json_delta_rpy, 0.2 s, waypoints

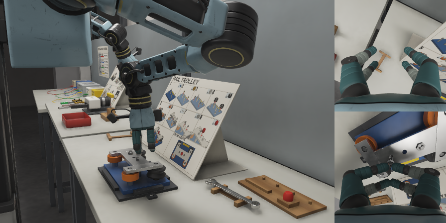R 266 -8 80, 8 -3 -100, 38 93 0, 3, tips 19 -9 109, 19 10 109, -19 6 108, -19 -7 108. L 397 429 224, 42 20 -88, 42 -91 0, 56, tips 19 36 131, 19 -36 131, -19 -36 131, -19 36 131. Base. Camera -11 -735 353, 42 89 -19, 90 -43 0

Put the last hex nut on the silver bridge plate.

{"right": {"position": {"x": -2.6, "y": 0.4, "z": -6.3}, "rotation": {"roll": 0.1, "pitch": 0.1, "yaw": 0.0}, "grip": 0.00, "thumb": {"thumb_x": 0.0, "thumb_y": 3.3, "thumb_z": -2.4}, "index": {"index_x": 0.0, "index_y": -5.4, "index_z": -3.8}, "middle": {"middle_x": 0.0, "middle_y": -2.4, "middle_z": -2.1}, "ring": {"ring_x": 0.0, "ring_y": 2.0, "ring_z": -1.9}}, "left": {"position": {"x": 0.0, "y": 0.1, "z": 0.0}, "thumb": {"thumb_x": 0.0, "thumb_y": 0.4, "thumb_z": 0.0}, "index": {"index_x": 0.0, "index_y": 0.2, "index_z": 0.0}, "middle": {"middle_x": 0.0, "middle_y": 0.2, "middle_z": 0.0}, "ring": {"ring_x": 0.0, "ring_y": 0.3, "ring_z": 0.0}}}
